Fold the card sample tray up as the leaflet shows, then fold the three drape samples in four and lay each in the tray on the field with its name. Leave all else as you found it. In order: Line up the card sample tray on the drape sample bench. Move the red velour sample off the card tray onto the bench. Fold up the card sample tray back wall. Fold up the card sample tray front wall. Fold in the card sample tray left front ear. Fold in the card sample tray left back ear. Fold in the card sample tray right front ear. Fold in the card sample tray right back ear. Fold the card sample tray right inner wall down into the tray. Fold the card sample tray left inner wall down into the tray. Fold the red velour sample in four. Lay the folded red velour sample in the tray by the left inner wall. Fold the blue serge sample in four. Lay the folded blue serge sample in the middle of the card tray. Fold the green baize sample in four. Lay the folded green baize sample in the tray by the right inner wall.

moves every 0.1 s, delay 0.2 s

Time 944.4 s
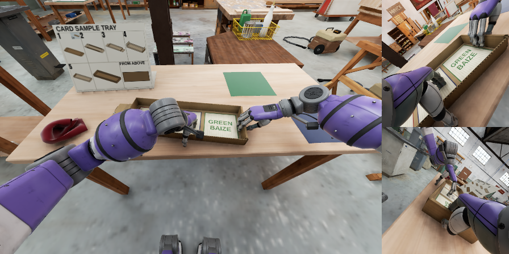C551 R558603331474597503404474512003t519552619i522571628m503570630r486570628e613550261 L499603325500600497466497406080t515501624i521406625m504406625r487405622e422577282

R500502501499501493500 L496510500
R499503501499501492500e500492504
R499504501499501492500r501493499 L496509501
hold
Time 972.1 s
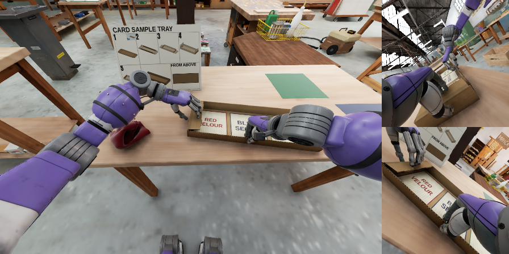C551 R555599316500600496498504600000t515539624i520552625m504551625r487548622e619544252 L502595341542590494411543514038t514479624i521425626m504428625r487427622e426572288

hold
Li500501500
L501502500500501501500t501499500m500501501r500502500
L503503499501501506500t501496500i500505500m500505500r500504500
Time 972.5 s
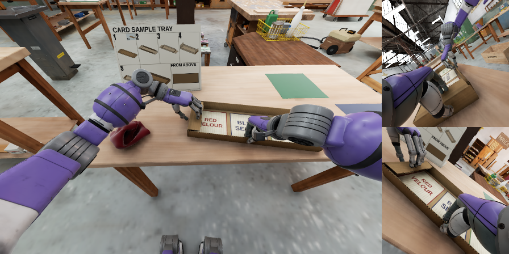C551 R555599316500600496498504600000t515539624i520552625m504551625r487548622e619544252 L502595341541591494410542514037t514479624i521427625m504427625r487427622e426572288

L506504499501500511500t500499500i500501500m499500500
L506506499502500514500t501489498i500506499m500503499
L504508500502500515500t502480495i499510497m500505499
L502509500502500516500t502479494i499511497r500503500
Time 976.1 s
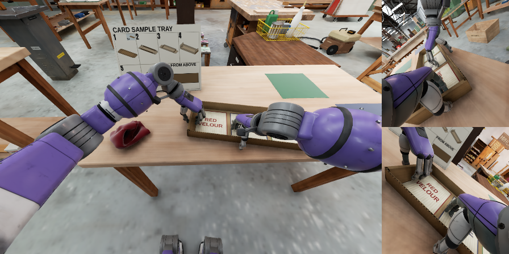C551 R547603322501600496497504600080t515499624i521596625m504593625r487595622e613549262 L502602341501600501401501516022t516470623i521433625m504432624r487435622e430564295

Lt501487499i501509499m500511496r501512495
Rm500509501 Lm500512495
Lm500512495
Lt501487498i500504499m500512494r500506498
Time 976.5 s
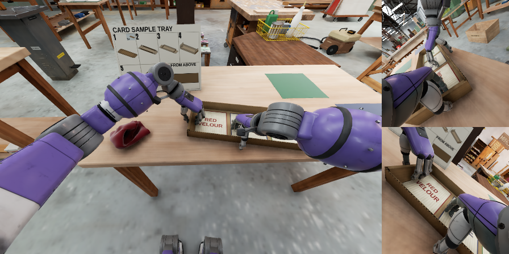C551 R547603322501600496497504600080t515499624i521595625m504593625r487595622e613549262 L502602341501600501401501516018t515470625i521437625m504437624r487439620e430564295

Ri500499501m500509502 Lr500505499
Rm500510502 Lt502486497r500504499
hold
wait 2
R501509500m500511501 L496502502499499500500
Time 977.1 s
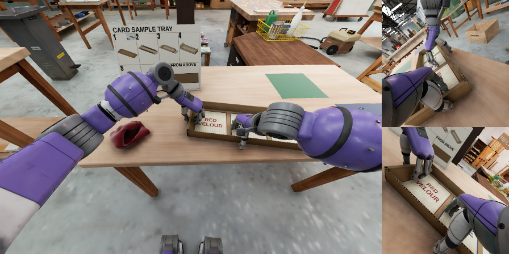C551 R547602322501600496497504600079t515499624i521594626m504593625r487595622e613549262 L502602341501600501401501516017t515470626i522438625m503438623r487440620e430564295

R501510500 L495500502499499498500
R501511500 L494499503499499496500
L493498503499499494500
Rm499511501 L493497503498499493500
L493497503498499492500
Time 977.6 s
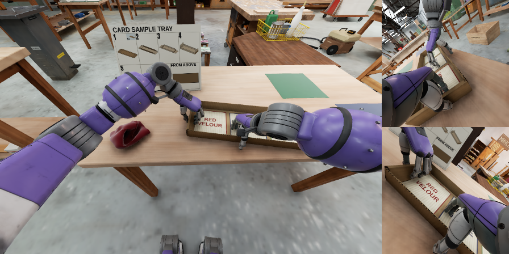C551 R547603322501600497496503600080t515499624i521594626m505594625r487595622e613549261 L502601341506600500402506516016t515469626i522438625m503439622r487440620e428565294

Rm498510501 L493498503498499491500
L494499502499499492500
Rm498509501 L495499502
Rm497508501
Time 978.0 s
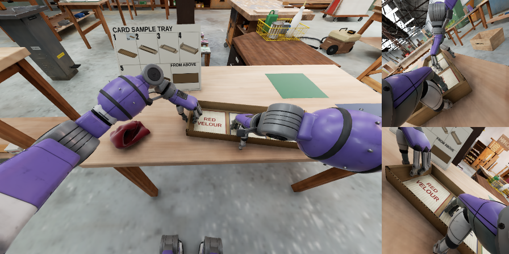C551 R546603322500600497496503600081t515499624i521594626m505596625r487595622e613549261 L500600342518598497403518516014t515468626i522438625m503439622r487440620e426567292

hold
Ri499500499m497507501
Rm497507502
Rm496506502
hold
L496498502499499498500
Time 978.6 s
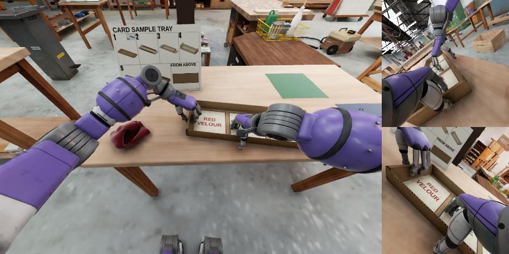C551 R546603322500600497496503600081t515499624i521594625m505596625r487595622e613549261 L500600342519598498403519516014t515468626i522438625m503439622r487440620e426567292

Rm496506502 L494496502499499496500
Ri501500501 L493495503499499494500
Rm497505502 L493496503499499494500
L494498503499499494500t501491497i500505499
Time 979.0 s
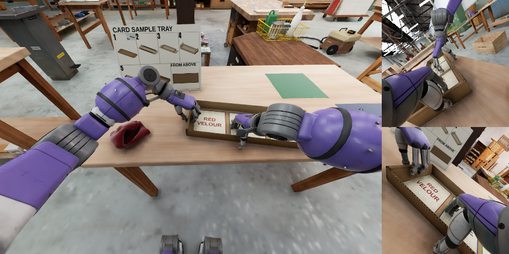C551 R546602322500600497495503600081t515499624i521594625m504596625r487595622e613549261 L500599342524597497404524516012t515466625i522438625m503439622r487440620e425568291

L493499503499499495500t501492498
L494499503499499497500
Rm496504501
hold
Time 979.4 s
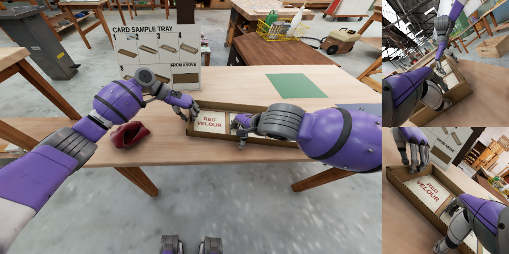C551 R546602322500600497495503600081t515499624i521594626m504596626r487595622e613549261 L499598342530595495406531516012t516465625i522438625m503439622r487439620e425569290

hold
L498500502501498506500t500496499i500502499m501505497r500503499
Rm496502502 L501501502502498511500t500501500i500501500m500501500r500501500
L502503502502499513500i500499500m500499500r500499500
L503505501501499513500t500501500i500498500m500498500r500498500
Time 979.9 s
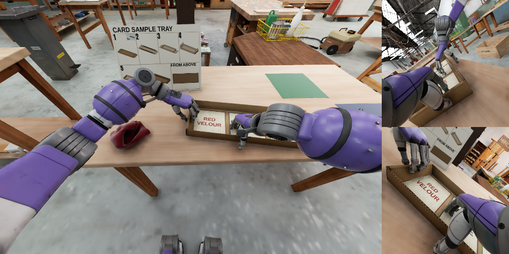C551 R546603322500600497495503600081t515499624i521594626m504596625r487595622e613549261 L499598342528596496405528515012t516465625i522438625m503439622r487439620e425569290

Rm497501502 L502509501501499512500t500502500i500498500m500498500r500497500
L502511502501499511500t500503500i500498500m500498500r500497500
L500510502501500509500t500510499i499494500m500492501r500493500
Rm497501502 L498508502501500508500t500507499m501490502r501492501
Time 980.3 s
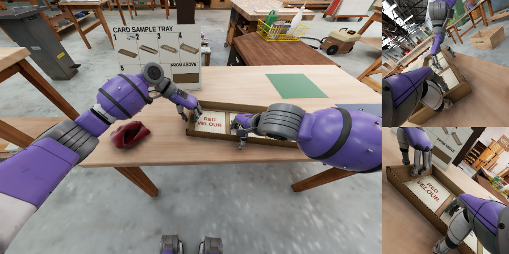C551 R546603322500600497495503600081t515499624i521594626m504596625r487595622e613549261 L500600342509600499402509515018t515468625i523434626m503435623r486436621e428565294

L498506502i498496499m501490502r501493501
Rm497500501 L499505502m501493502r502496501
Lt500499500m500500501r501500500
Li499502500m500505500r500502500
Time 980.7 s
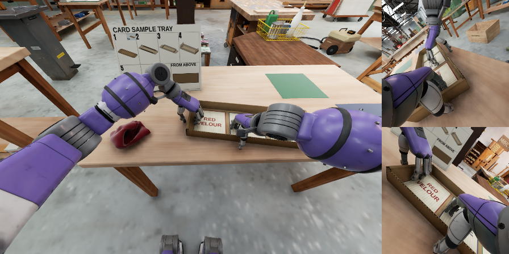C551 R546603322500600497495503600081t515499624i521594626m504596625r487595622e613549261 L500602342501600500401501515034t515475624i522427626m504425624r487428622e429565295

Rm498500502 L499502501500500501500i499503500m500506500
Rm498499502 Li500504500m500505500r499502500
Li500504500m500505500r500502500
Lt500493500i501499500m500499500r500499500
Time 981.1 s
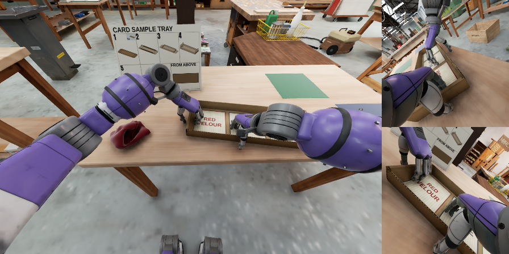C551 R546603322500600497495503600081t515499624i521594626m504596625r487595622e613549261 L500603342501600500401501515033t515475624i520427625m504426626r488428622e429565294

Rm497498502 L499502501t502480497
Lt504472491i500504500m500503500r500508500
Lt505472489i501506501m500507502r499513497
Lt505472485
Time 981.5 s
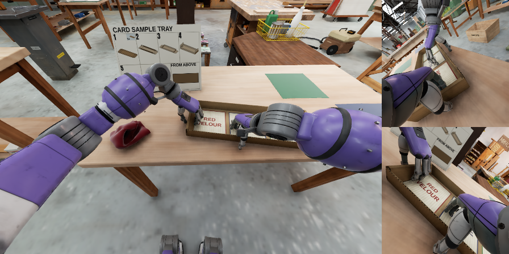C551 R546603322500600497495503600080t515499624i521594626m504596625r487595622e613549261 L499603342500600500401500515022t516463623i521426625m504425626r487427622e429565294

Lt504471484r499512496
Rm497498503 Lm500506500r500510497
hold
Rm498497502 Li500506500
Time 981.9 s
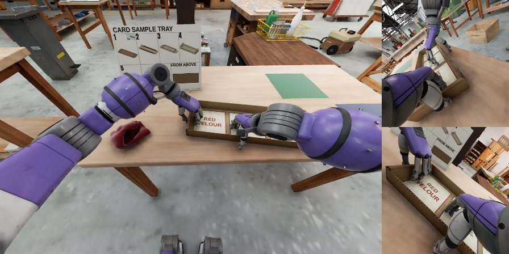C551 R546603322500600497495503600080t515499624i521594626m504595625r487595622e614549261 L499602342501600501401501516019t517461623i522427627m504426627r485430622e429565294

Rm498497502 Li500506499
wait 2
L499503501499499499500
L498502502499499496500
L497502502498498495500
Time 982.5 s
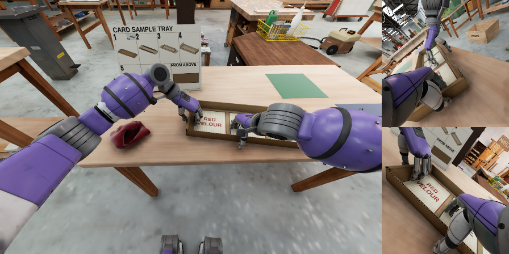C551 R546602322500600497495503600080t515499624i521594626m504595626r487595622e614549261 L499603342502600501401502516019t517460623i522427627m504426627r485430622e428565294

L497501501498498494500
Rm498497501 L496501502499499494500
L496500502499499494500
L496500502499499495500i500508499
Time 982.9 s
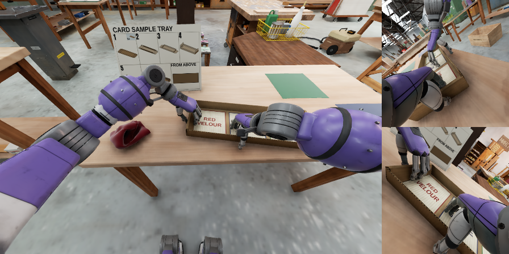C551 R546602322500600497495503600080t515499624i521594626m504595626r487595622e613549261 L499603342510599499402510515018t517458622i522426627m503425628r484428622e427567292

L496500502499499495500t504476486r502513496
Rm497497502 L496499502499498496500r502514496
L496499502499498498500t504477487m500509498
hold
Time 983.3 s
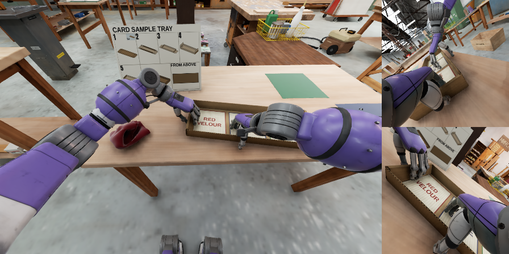C551 R546603322500600497495503600080t515499624i521594626m504595625r487595622e613549261 L498603342519598498403519516017t517456621i522425627m503424629r484427622e426569291

hold
hold
L495497502500499499500
L494496502499499498500
L494495503499498498500
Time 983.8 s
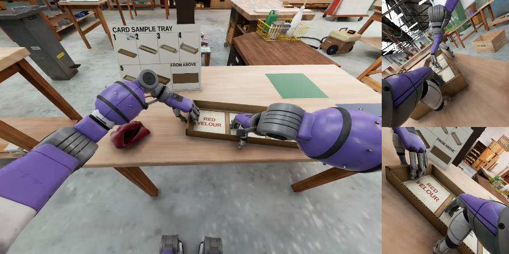C551 R546603322500600497495503600080t515499624i521594626m504595625r487595622e613549261 L498603342521598497403521516016t517456621i522424627m503424629r484426622e425569290

L494494503500498498500
Rm496497502 L495494503
L496494503
L497494503500498499500
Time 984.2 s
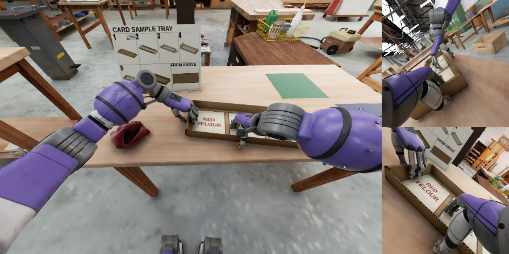C551 R546603322500600497495503600080t515499624i521594626m504595625r487595622e613549261 L496603342523597496404523516013t517452619i522425627m503425629r484426622e425569289

Rm496497502
hold
Lt503482488
Lt503480487
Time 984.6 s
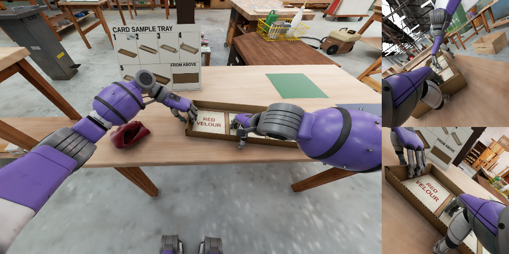C551 R546603322500600497495503600080t515499624i521594626m504594625r487595622e613549261 L496603342523597496404523515009t518450618i522426627m503426629r484427622e424569289

Lt503479485
hold
hold
Lt503483488
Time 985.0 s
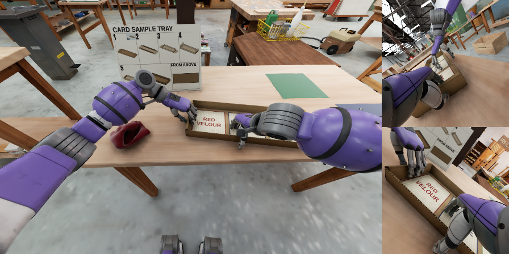C551 R546603322500600497495503600080t515499624i521594626m504594625r487595622e613549261 L496603342523597496404523515006t518448617i522427627m503427629r484428622e424569289

R504510497
Rm498497502 Lt503482489i499509499m501511497r502508500
Rm498498502 Li499507500m501510498r502506501
Lr502507501
hold
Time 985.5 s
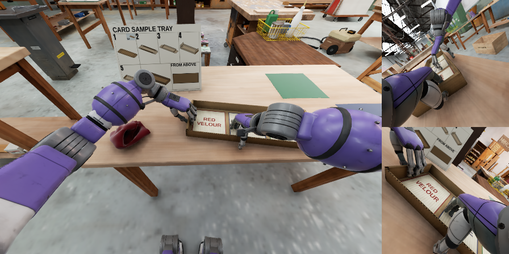C551 R546603322500600497495503600080t515499624i521594626m503594625r487595622e613549261 L496603342523597496404523515002t518446616i522428627m503429628r485428623e424569289

hold
Rm498498502 Lm500510497
Lr501507499
Rm499498502
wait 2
R503509497 L501497502501499502500
L501498502501499504500
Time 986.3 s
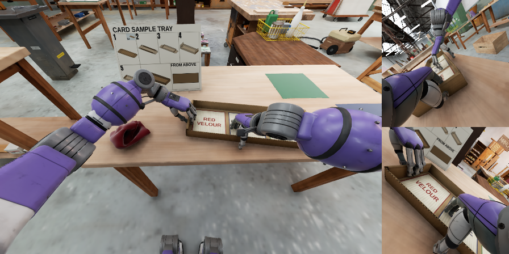C551 R546603322500600497495503600080t515499624i521594626m504594625r487595622e613549261 L496603342523597496404523515002t518446617i522428628m504429629r486428625e424569289

R503508498 L502499502501499505500e499493504
R503507498 L502501502501499506500
L502502502501499507500
R503506498 L502504501500499507500
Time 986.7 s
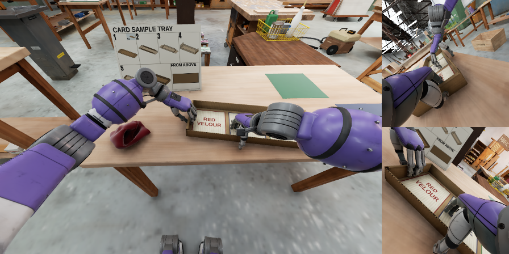C551 R546602322500600496496504600080t515499624i521594626m504595626r487595622e613549262 L496603343517599498403517515002t519445617i522428628m504429629r486428625e424567291

Rm498496501
L501504501500499502500
hold
hold
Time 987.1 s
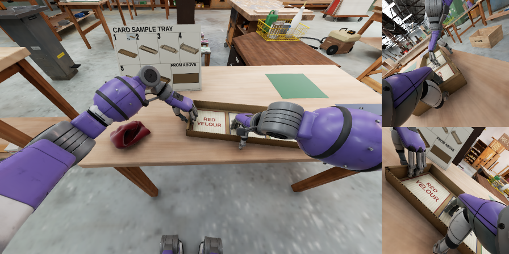C551 R547602322500600496496504600080t515499624i521594626m504596626r487595622e613549262 L496603342512599499402512515003t519445617i522428628m504428629r486428625e425566292

Rm498495501 L503503502t501491495i500504500m500505499r500504500
L504503503t500500501i500501500m500501500r500501500
L505502503t500501500i500499500m500499500r500499500
R502507498 L505501502t500501500i500498500m500498500r500498499
Rm500495500 L505499502500499500500t500501499i500497499m500497499r500497499
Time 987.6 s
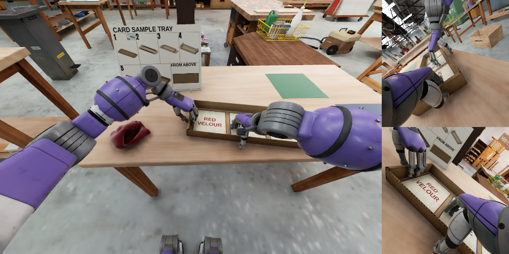C551 R547602322500600496496504600080t515499624i521594626m503595626r487595622e613549262 L497603343511599499402511515006t519448618i522427628m504427629r486427625e425566292

Rm500495500 L504496501500499498500t499501499i500497499m500497499r500497500
L502491501499499495500t497516503i499497498m500496498r501496499
Rm501495501 L499487501499499492500t496530505i499495499m500494498r501495498
L496486501498500490500t497531505i499498499m500497498r501498497
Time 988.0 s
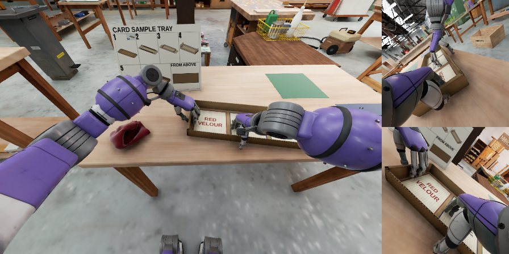C551 R547602322501600496496504600080t515499624i521594626m503595625r487595622e613549261 L498601343514599498402514514015t518454619i522424627m504424628r486423625e425566292

Ri499500499 L494487501498500489500t499518503i500500499m500501499r501500498
L492490502498500489500i500502499m500503499r501502499
Rm501495501 L490492502499500489500
L491497502499500491500i500501500
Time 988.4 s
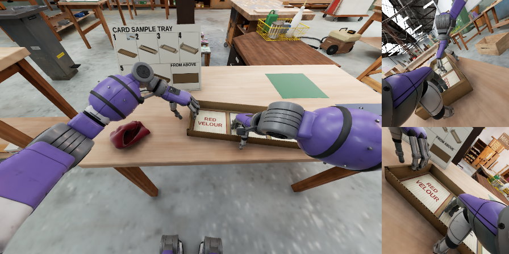C551 R547603322501600496497504600080t515499624i521594625m503595625r487595622e613549261 L496595344529596496405529513045t515482624i521423625m504422626r487422622e423567290

L493500501499500495500
Rm501495502 L497501501500500498500
hold
L500501500
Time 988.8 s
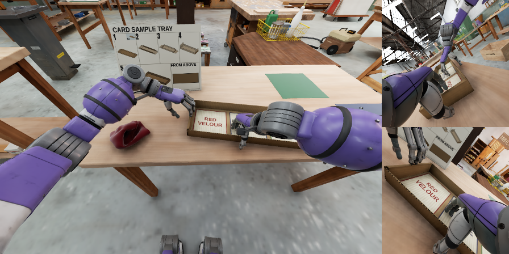C551 R547603322501600496497504600080t515499624i521594625m504595625r487595622e613549261 L493594344537593495408537513044t515482624i521423625m504423625r488423622e422569288

Rm501494501
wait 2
L501503501
Rm501495501 L502505501
L502506501499501500500
L502508502
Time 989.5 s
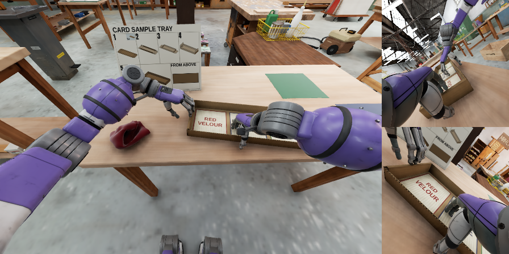C551 R547602322501600496497504600080t515499624i521594625m504594625r487595622e613549261 L494595344537593495408538513044t515482624i521423625m504423625r488423622e422569288

L503510502500501501500m500500501
L502511502
L502511502
hold
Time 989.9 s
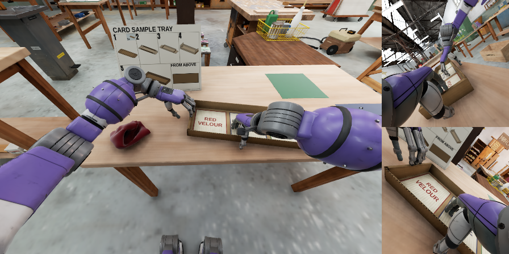C551 R547602322501600496497504600080t515499624i521594625m504595625r487595622e613549262 L494596345539592495409539514044t515482624i521424625m505424624r488423622e423569289

Rm502493501 Lm499500503
hold
hold
R499504498 L500507501i500501500
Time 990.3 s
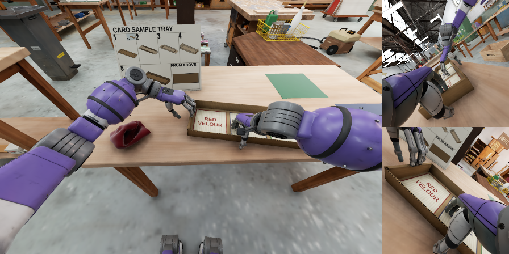C551 R547602322501600496497504600080t515499624i521594625m504595625r487595622e613549262 L495596345539592495409539514044t515482624i521423625m505423625r488423622e424569289

R499502498m501493501 L500506501
R497502499497498500500 L498505499499499502500m499501502
R496503500498497500500 L495505498499497502500
R495503501498496500500m500497500 L492505496499496502500i499501500m499501501
R493503501498496501500m500499500 L489505494500496502500
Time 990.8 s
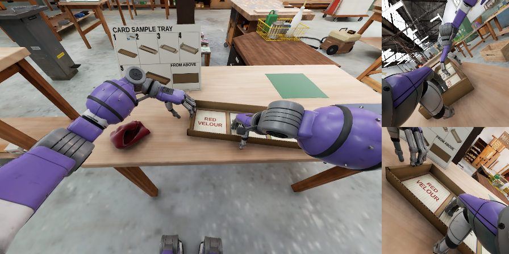C551 R546602322501600494496506600078t515499624i521594625m505591626r487595622e613549262 L494596345539592495409539513045t515482624i521423625m504422626r488423622e422570288

R492503502499495501500m500501500 L488505493500496502500m500505499
R491503502499495500500m500504500 L488505492499495501500i500502500m501506499
R492503502499495500500m500506501 L489506493499495501500m501507499
R493502502499495500500m501508501 L489506493499496501500m501508499
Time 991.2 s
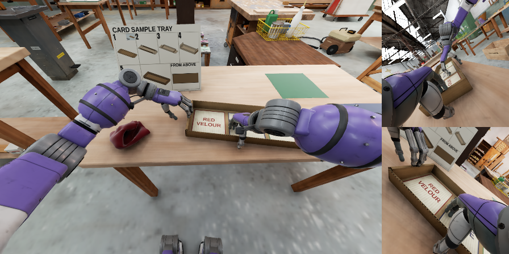C551 R544602323501600494491506599076t515499624i521594625m504587625r487595622e612549263 L491596343538592498408538509047t515482624i520422625m503419627r488423622e418571285

R495502502499496500500m501509501 L491506494499497502500i501503500
R496503502499497500500m500510501 L493506495499498502500m502509498
R497503501m500509500 L496506497m502510498
Rm500509500 L497506498m502510498
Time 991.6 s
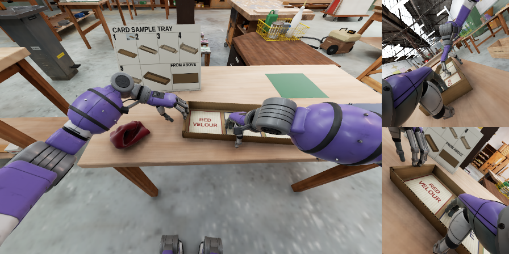C551 R541602324502600494484506599078t515499624i521594625m505590625r487595622e611550265 L487596341539592500408539502046t515482624i521423626m503420626r488423622e413572280

Rm500508500 Lm501510498
Lm501510498
Rt500504500i500495500m499500501r500498500 Lt500503500i500499500m501508498r500497500
R499502502t500505501i500496501m499499501r500495500 L495506499499499502500t500509500i500492500m501501499r500492500e495498498
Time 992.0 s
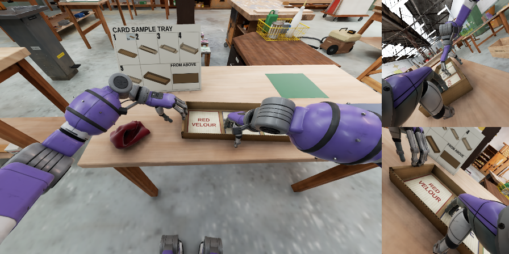C551 R541602324501600494483506598080t515499624i521594625m505595625r487595622e611550265 L486596340539592500408539502045t515482624i521424625m504421626r488423622e412572280

R497502503499499500500t501513501i500492501m499496501 L492505499499498502500t500513500i500485500m501495499r500488500e492497496
R496502503t501521499i500488500m500493500 L491501499i500485500m501495499
R496502502499498500500t501520499i500489500m500494500 L493494499500499501500i500489499m501497499
R496502502t499492499i501505499m500499500 L496485500i500498500
